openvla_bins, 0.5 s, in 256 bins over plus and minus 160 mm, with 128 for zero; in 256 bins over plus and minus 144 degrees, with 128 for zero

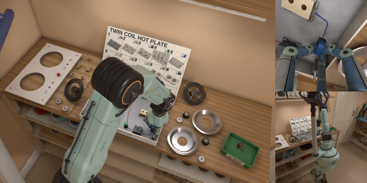R 79 168 1120, -6 58 81, 91 36 -19, 8, tips 0 -18 146, 6 6 143, -7 6 143. Base. Camera 1030, 5 -60 -80

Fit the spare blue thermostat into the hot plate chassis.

129 119 116 128 128 128 63 128 110 134 142 138 132 112 139 133 128 128 128
